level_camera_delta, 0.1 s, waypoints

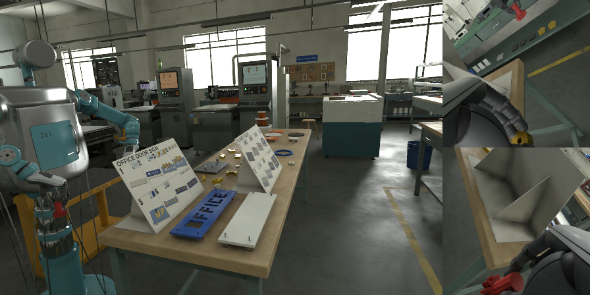R -586 381 868, 0 100 0, 95 0 30, 7, tips 13 30 124, 21 59 125, 6 45 63. L -462 404 1246, 0 100 0, -12 0 99, 17, tips 16 -28 124, 21 -59 125, 4 -61 125. Base. Camera 518, -1 23 97, 100 6 0

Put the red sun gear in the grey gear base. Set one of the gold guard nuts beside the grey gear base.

R501500500500500500493t508521492i498479491m500499500 L500500500499500501486t499492498i500501499m500506498 B507584500
